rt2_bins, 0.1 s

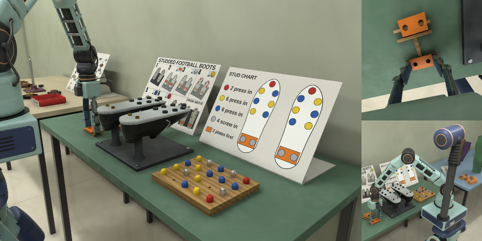R 392 367 21, 0 0 -100, 4 -100 0, 67. Base. Camera -37 -772 404, 58 76 -30, 79 -61 0

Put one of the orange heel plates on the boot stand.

0 128 128 128 128 128 128 149 128 128 128
